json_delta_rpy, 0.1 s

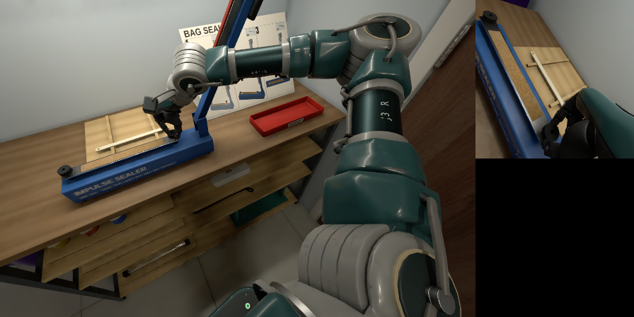R 550 -157 101, 0 0 -100, 93 38 0, 10, tips 16 30 124, 15 65 126, 7 44 65, -10 40 58, -21 41 52. Base. Camera 114 -52 471, 51 -40 -77, -62 -79 0

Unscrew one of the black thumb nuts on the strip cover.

{"arm": {"position": {"x": 0.3, "y": -0.4, "z": 0.2}, "rotation": {"roll": 0.0, "pitch": -0.1, "yaw": -3.4}, "grip": 0.09, "thumb": {"thumb_x": 0.9, "thumb_y": -2.5, "thumb_z": 0.1}, "index": {"index_x": 0.0, "index_y": 3.8, "index_z": 0.0}}}
